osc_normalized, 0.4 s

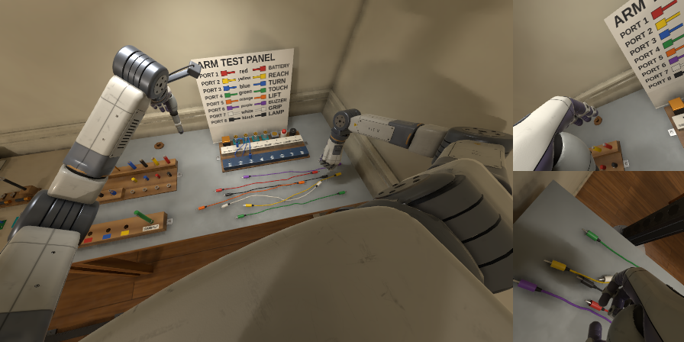R 396 -533 82, 43 -7 -90, -81 40 -42, 11, tips 18 28 106, 18 66 108, 7 44 74, -10 40 66, -21 39 59. L 625 -13 356, 0 0 -100, -100 0 0, 96, tips 15 12 123, 21 -106 124, 4 -106 125, -13 -107 122, -28 -104 102. Base. Camera 111 -32 741, 48 -25 -84, -46 -89 0

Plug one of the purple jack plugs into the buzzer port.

[-0.057, -0.162, -0.102, -0.439, 0.451, 0.139, 0.76, 0.000, 0.000, 0.000, 0.000, 0.000, 0.000, 0.000, 0.000, 0.000, 0.000, 0.000, 0.000, 0.000, 0.000, 0.000, 0.000, 0.000, 0.000, 0.000, 0.000, 0.000, -1.00, 0.000, 0.000, 0.000, 0.000, 0.000, 0.000, 0.000, 0.000, 0.000, 0.000, 0.000, 0.000, 0.000, 0.000, 0.000, 0.000, 0.000, 0.000]
